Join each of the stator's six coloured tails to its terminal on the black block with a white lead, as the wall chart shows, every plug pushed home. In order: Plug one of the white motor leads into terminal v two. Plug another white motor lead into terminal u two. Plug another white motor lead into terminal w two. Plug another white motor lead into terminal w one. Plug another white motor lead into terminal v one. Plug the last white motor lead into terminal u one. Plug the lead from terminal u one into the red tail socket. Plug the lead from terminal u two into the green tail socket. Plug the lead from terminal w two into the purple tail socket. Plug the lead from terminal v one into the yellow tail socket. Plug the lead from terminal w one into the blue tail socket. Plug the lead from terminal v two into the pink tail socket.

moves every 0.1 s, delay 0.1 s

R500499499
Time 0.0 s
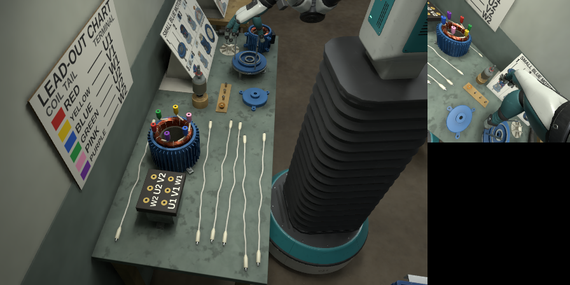C550 R522661502500600500400500494096t515488623i521606624m504606625r487607622l472604602e590657552

Rm500498500
Ri498500500m500481499r500489501l500498501
Ri496500500m500456485r500458494l502476507
Ri495500500m502446462r502437467l506446496
Rm502461457r503451448l507440468
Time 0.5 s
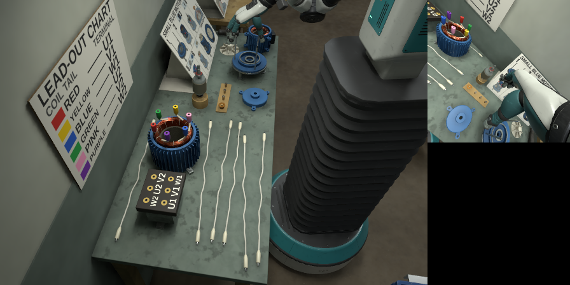C550 R522661502500600500400500494091t515488623i519605624m504582622r487588622l472597606e590657552

Ri498500500m502484471r502479458l505464455
Rl501490466
Rm500499494
Rm500500495r500500498l500502495
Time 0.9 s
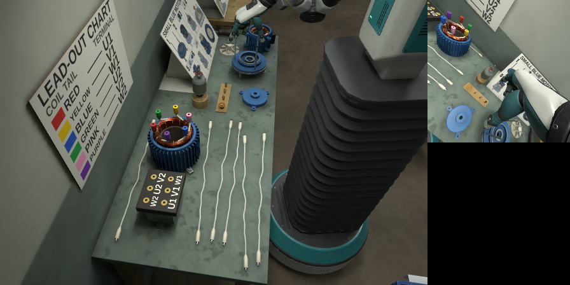C550 R522661502500600500400500494071t515488623i515605624m506544579r490539571l479538566e590657552

Rr500500498l500501497 B501501503
Rr500500498l501500498 B502505512
Rr500500498 B505510524
B507514536
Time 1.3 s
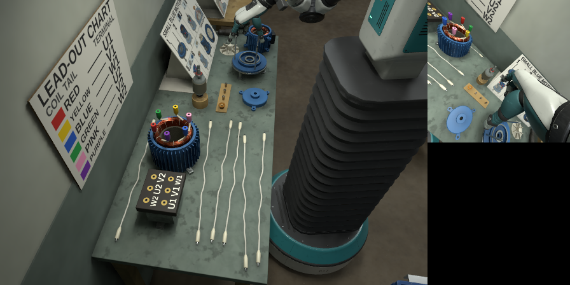C550 R522661500500600500400500493072t515488623i515606624m506544574r490539568l478539560e589657551

B509519547
Rr500501499 B511523557
B512526565
B513528570
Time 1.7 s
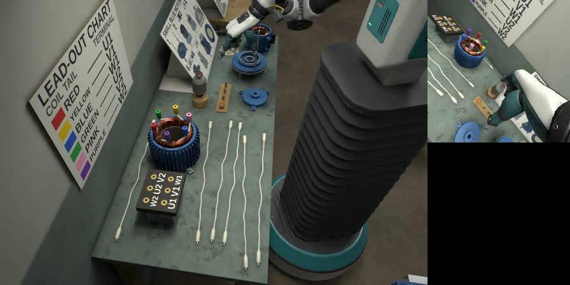C550 R513661478500600500402500479072t515488623i515606624m506544574r490539567l479539560e573657536

B514530574
B514531577
R501498498 B513531576
B513530574
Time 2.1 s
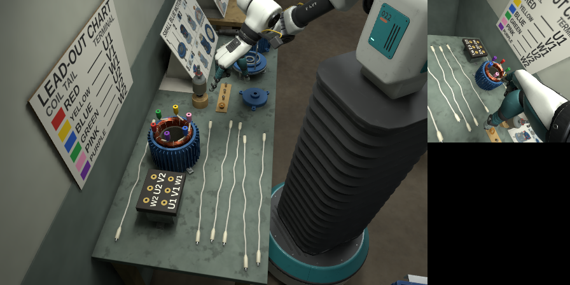C550 R506661440500600500409500458072t515488623i515606624m506544574r490540567l479539560e552657511

B513529571
B512526565
B511522556
B509519547
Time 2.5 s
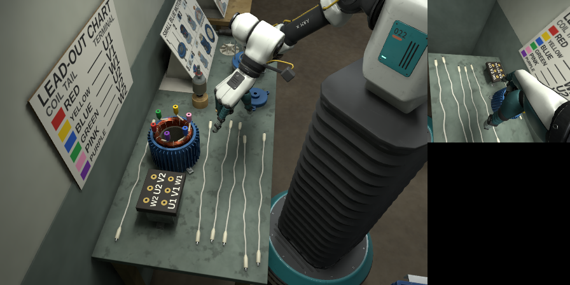C550 R508661402500600500420500440072t515488623i515606624m506544574r490540567l479539560e537657482

B507514535
B504509524
B502504512
hold
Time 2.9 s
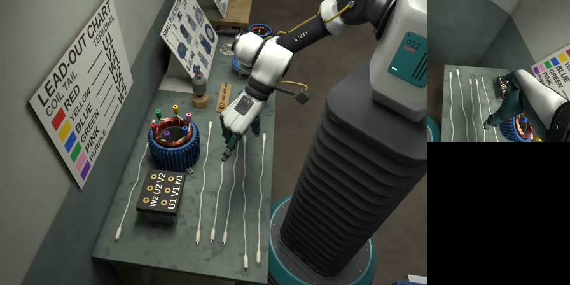C550 R512661383500600500428500431072t515488623i515606624m506544574r490540567l479539560e532656466

hold
hold
hold
hold
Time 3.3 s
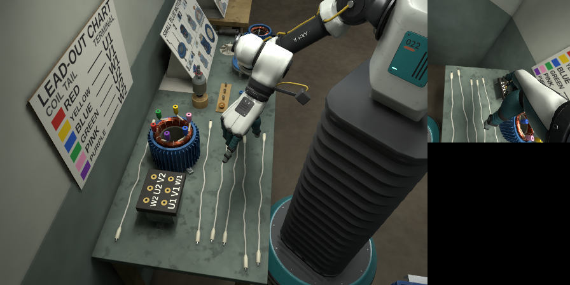C550 R512661383500600500428500431072t515488623i515606624m506544574r490540567l479539560e532657465

hold
hold
hold
B500501502
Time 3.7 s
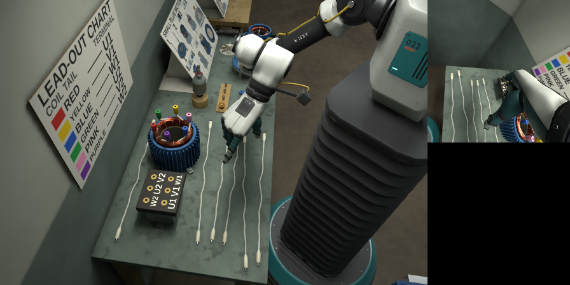C550 R513660383500600500428500431072t515488623i515606624m506544574r490540567l479539560e532657465

B501508512
B502520528
B502532544
B503541556
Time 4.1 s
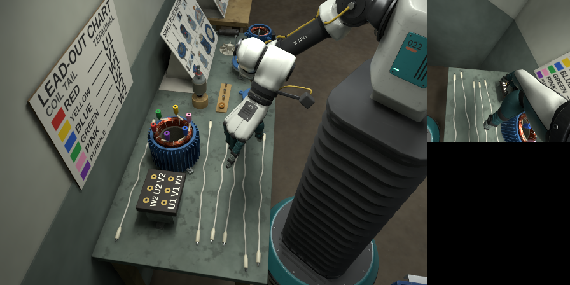C550 R515661377500600500431500428072t515488623i515606624m506544574r490540567l479539560e533657458

B503547564
B503548566
B502545563
B502538554
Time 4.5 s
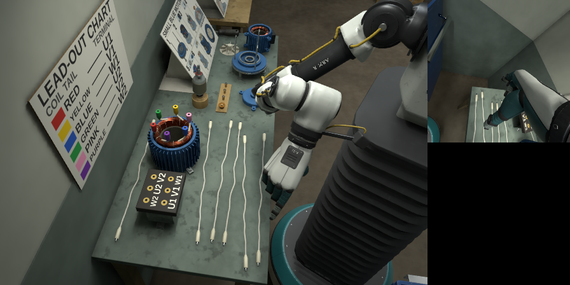C550 R538660342500600500445500416072t515488623i515606624m506544574r490540567l479539560e539658426

B502529542
B501518526
R499499501
hold
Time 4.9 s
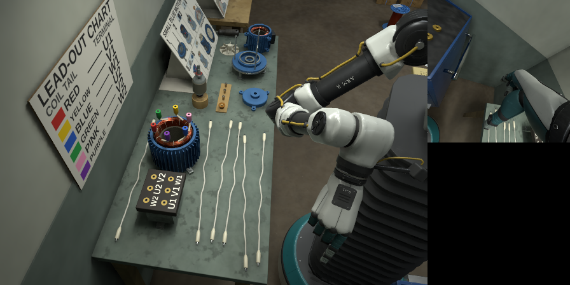C550 R557660323499600501456500410072t515488623i515606624m506544574r490540567l479539560e545656408

hold
hold
hold
hold
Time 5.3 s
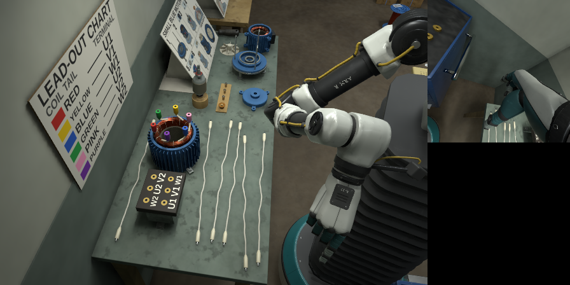C550 R555661324500600500456500410072t515488623i515606624m506544574r490540567l479539560e545657408

hold
hold
hold
R501497500
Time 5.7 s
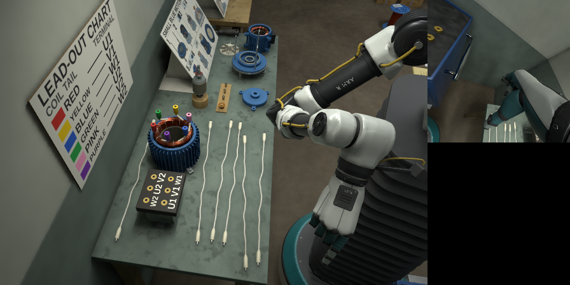C550 R556660323500600500456500410072t515488623i515606624m506544574r490540567l479539560e546657407

R502491499e499492502
R502484499e499484502
R502479499e499478504
R502483499e499481504
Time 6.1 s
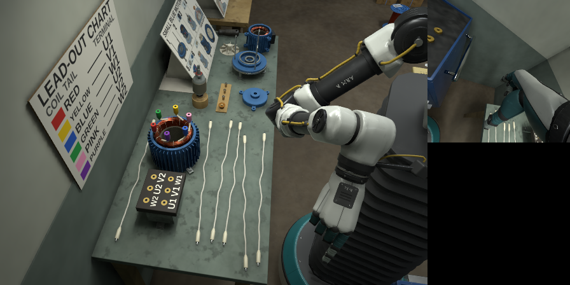C550 R556657324500600500456500410072t515488623i515606624m506544574r490540567l479539560e546655407

hold
R501498500
hold
hold
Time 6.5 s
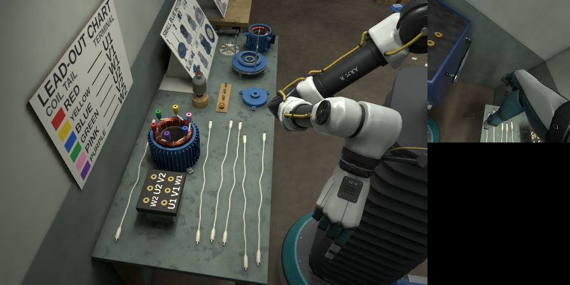C550 R556654324500600500456500410072t515488623i515606624m506544574r490540567l479539560e546650407

hold
hold
hold
R502498499499500499500
R503498498499501498500
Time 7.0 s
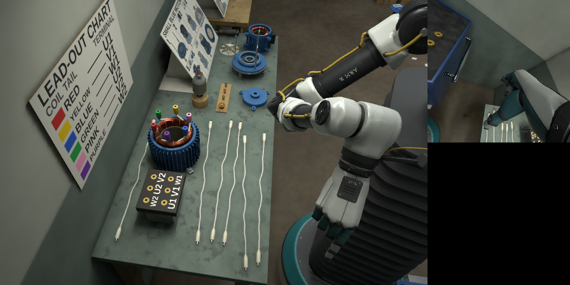C550 R556653324500600500456500410072t515488623i515606624m506544574r490540567l479539560e546650407

R505499497498501497500
R507499496497502495500
R509499495496503493500
R510498495496503491500
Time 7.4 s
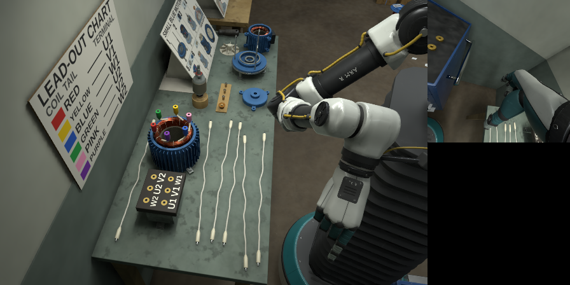C550 R558653323504600497455499411072t515488623i515606624m506544574r490540567l479539560e546650407

R512497494495504490500
R513496493494505488500
R515496492494506485500
R516495491494506483500
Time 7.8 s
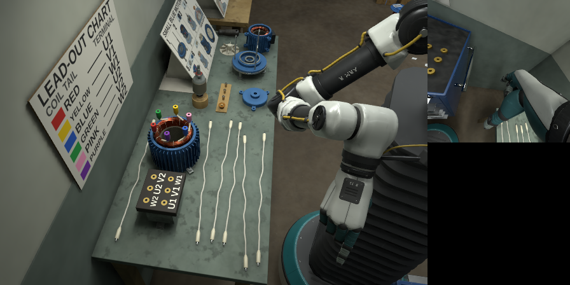C550 R561653321515598491451500413072t515488623i515606624m506544574r490540567l479539560e546651408

R517494491493507481500
R518492491493508480500
R518490492493508477500
R519487491493509475500
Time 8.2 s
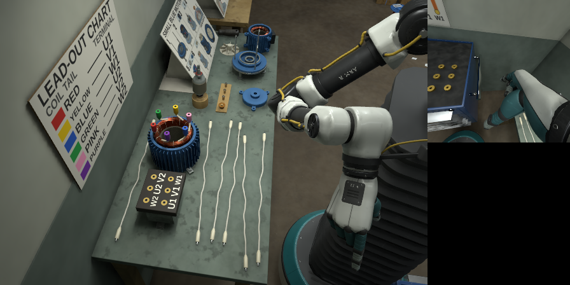C550 R569651317539589479443506418072t515488623i515606624m506544574r490540567l479539560e547651410

R518486491494510472500
R517484491495511470500
R515481491495512468500
R513478491496513466500
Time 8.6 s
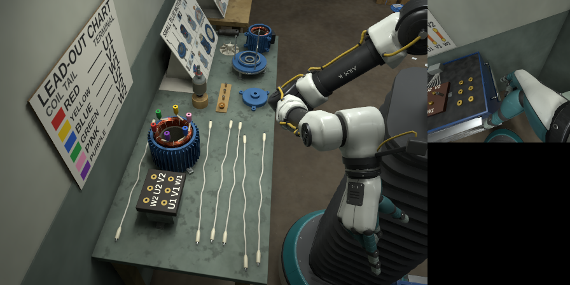C550 R577645313565567465437522425072t515488623i515606624m506544574r490540567l479539560e547651413

R510477491497513463500
R507475492498513460500
R503473492499514458500
R499473493500514457500
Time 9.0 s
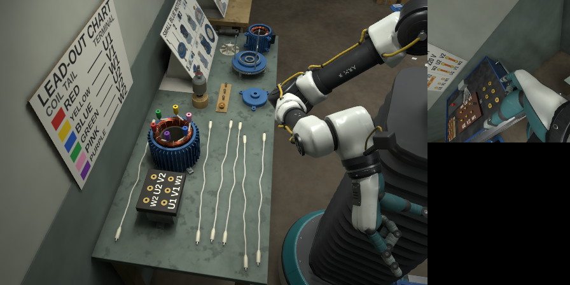C550 R581634309582528450443550435072t515488623i515606624m506544574r490540567l479539560e548651416

R494472493501514455500
R488473493503514453500
R482474493503514451500
R477477494504513450500
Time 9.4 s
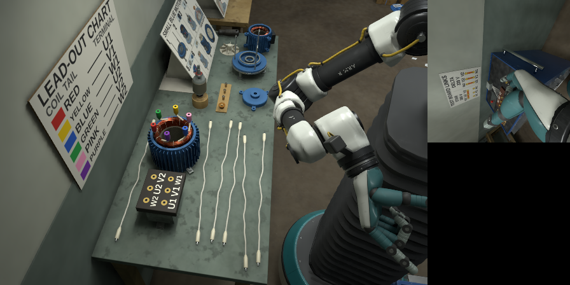C550 R578622306572480434471578445072t515488623i515606624m506544574r490540567l479539560e548651420

R473479495504513448500
R468482496504512447500
R464486497504512446500
R461491498504511445500
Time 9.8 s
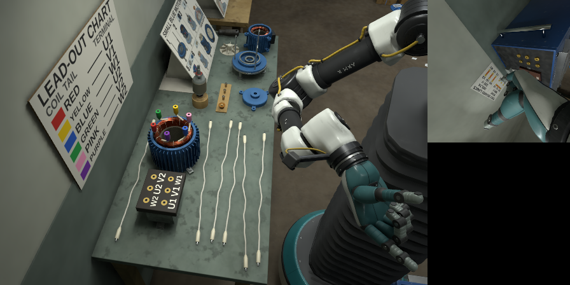C550 R566612303532446422522584451072t515488623i515606624m506544574r490540567l479539560e549650423

R459496499504511444500
R457502500503511444500
R456507501502511445500
R456511503500511444500
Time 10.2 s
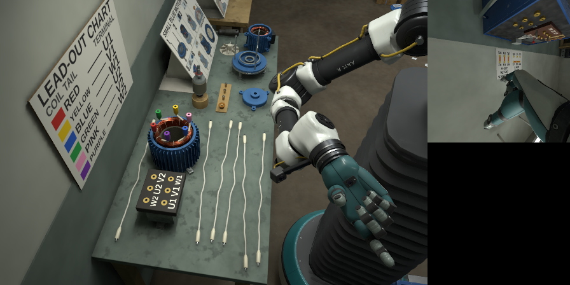C550 R546611303477448418568551448072t515488623i515606624m506544574r490540567l479539560e549650427

R457515505499510444500
R458520506498511444500
R460524507497511446500
R462527509496512447500
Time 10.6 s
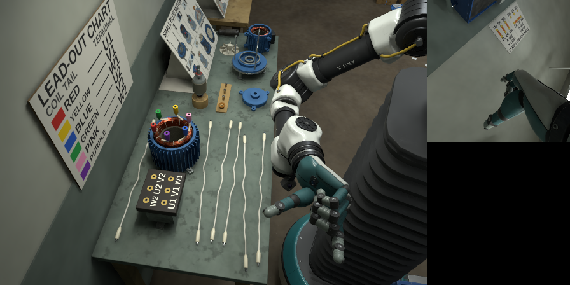C550 R526619306437483424577492437072t515488623i515606624m506544574r490540567l479539560e551650430

R464530511495512448500
R467532512494514450500e504501506
R470534513493515452500
R472534514493516454500
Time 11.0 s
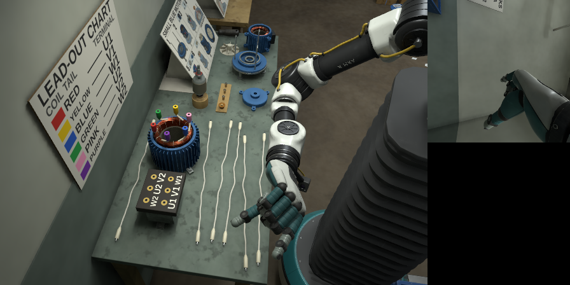C550 R511633311430529435541442429072t515488623i515606624m506544574r490540567l479539560e552649433

R475535515492516455500
R478536517491517457500
R480535518491518461500
R482534519492518464500
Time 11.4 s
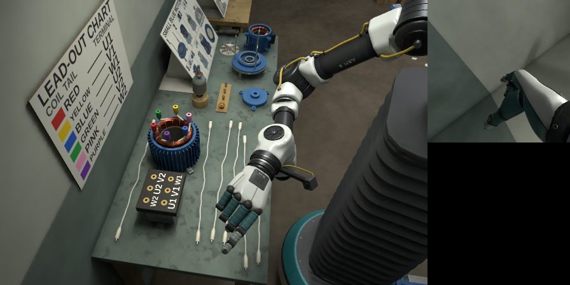C550 R501649318446563444483427434072t515488623i515606624m506544574r490540567l479539560e553649435

R484534519492519465500
R487533519493519467500
R489532519493519470500
R491530520494519473500
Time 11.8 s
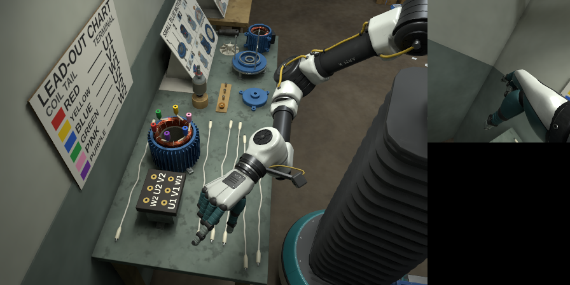C550 R494664326467578447435441453072t515488623i515606624m506544574r490540567l479539560e554649437

R492528520494519475500
R494525519495518478500
R495524518495517480500
R497522517496516482500
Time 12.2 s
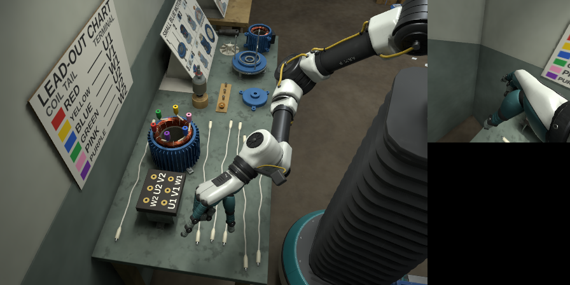C550 R491675334482582446409465477072t515488623i515606624m506544574r490540567l479539560e555649439

R498520515497515485500
R498517514498513487500
R499515512498512489500
R499512511498510490500
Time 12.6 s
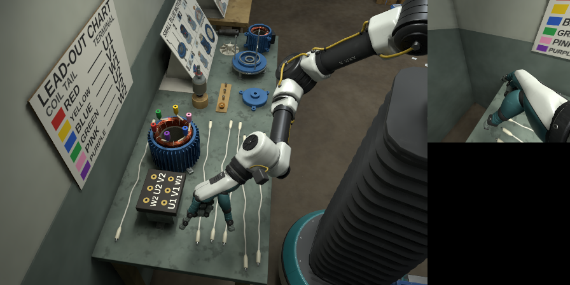C550 R490684340489582444401486498072t515488623i515606624m506544574r490540567l479539560e556649440

R500510509498509492500
R500507507499507494500
R501505505500505496500
R501503502
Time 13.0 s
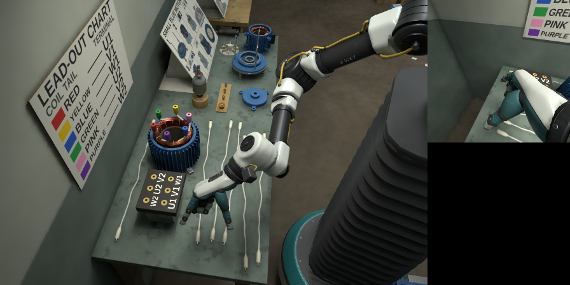C550 R490689344492582443401498511072t515488623i515606624m506544574r490540567l479539560e556648441

R501501500500501499500
R501499499
hold
hold
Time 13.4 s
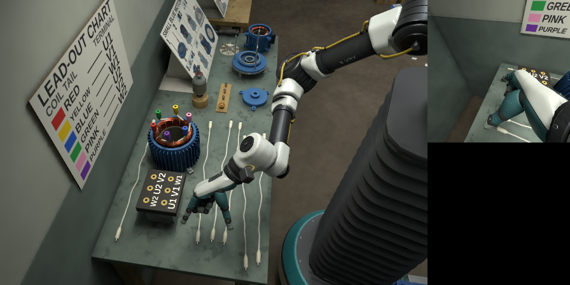C550 R490690345492582443401500514072t515488623i515606624m506544574r490540567l479539560e556648441

hold
hold
hold
R502498499
R502497498
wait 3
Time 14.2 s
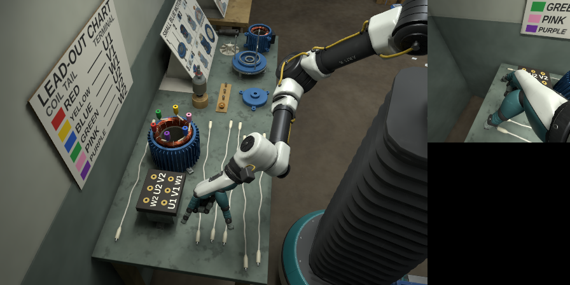C550 R490690345492582443401500514072t515488623i515606624m506544574r490540567l479539560e556648441

R499503501t500501500i500499500
R496508504t500511503i500489503m500500498r500500498l500501499
R493517508500499500500t500504501i500496501m501500500r500500499l500501500
R490523511t500513501i500488501m500500501
R489528513500499500500i500489500m500500501l500500501
